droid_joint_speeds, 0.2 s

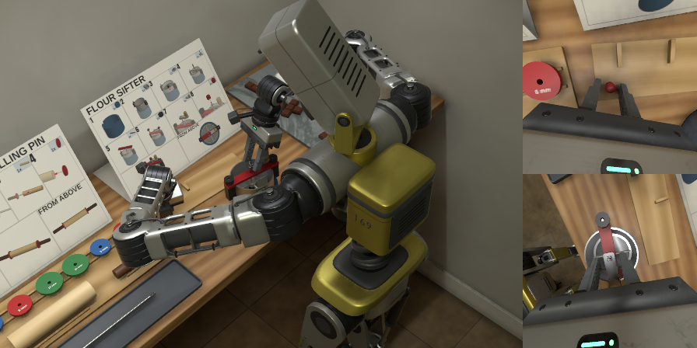R joints 83 28 -84 119 -98 75 11, 352 11 164, 6 34 -94, 98 -19 0, 34. L joints 74 51 -96 98 -113 57 31, 499 219 24, 30 -12 -95, -38 -92 0, 32. Torso joints 474. Base. Camera -673 900 1475, 53 -47 -71, -71 -71 -6

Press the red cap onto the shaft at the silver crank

[0.00, 0.00, 0.00, 0.00, 0.00, 0.00, 0.00, 0.69, 0.00, 0.00, 0.00, 0.00, 0.00, 0.00, 0.00, 0.71, 0.000, 0.000, 0.000, 0.00]
